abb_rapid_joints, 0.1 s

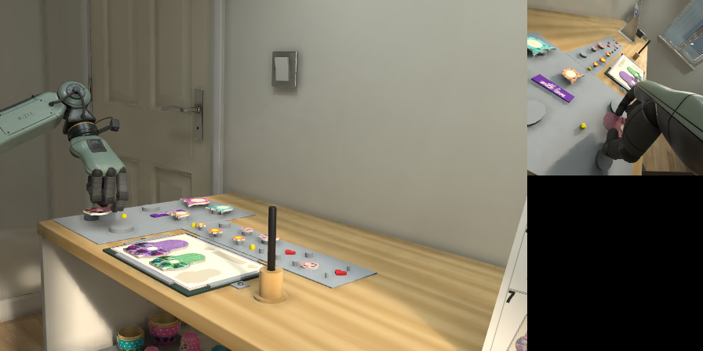R joints 11 9 101 -40 -111 84, 489 -202 832, 0 0 -100, -32 -95 0, 18, tips 22 30 129, 23 81 131, 8 55 76, -14 52 67. Torso joints 658. Camera -414 -1090 1140, 86 48 -18, 49 -87 3
MoveAbsJ [10.5,9.4,101.0,-39.5,-111.1,83.9], vmax, fine, tool0;
g_MoveTo 18.2;
Set_thumb [22.4,30.3,129.1];
Set_index [22.9,80.7,130.9];
Set_middle [8.0,54.5,76.0];
Set_ring [-13.6,52.1,67.0];
Set_torso [658.4];

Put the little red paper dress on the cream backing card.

MoveAbsJ [15.5,8.8,102.2,-39.5,-108.5,79.7], vmax, fine, tool0;
g_MoveTo 2.7;
Set_thumb [22.4,34.6,127.3];
Set_index [24.1,73.9,128.6];
Set_middle [8.0,54.1,76.2];
Set_ring [-13.6,52.1,66.9];
